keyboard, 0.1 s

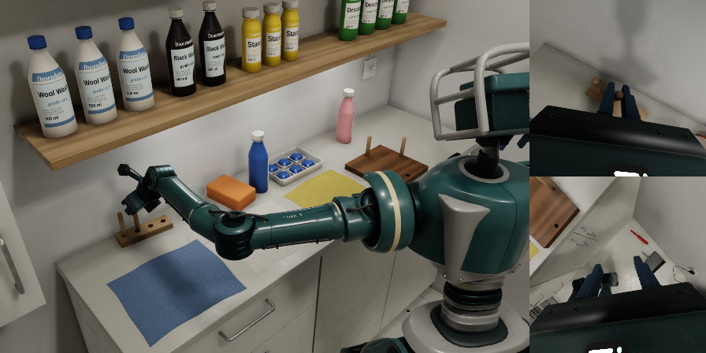R 737 700 1219, -7 94 34, 98 1 20, 55. L -375 817 1058, -55 75 37, 53 -2 85, 13. Base. Camera 916, 0 56 83, 100 0 0

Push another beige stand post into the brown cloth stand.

L> d15 r7 w3 e1 x13
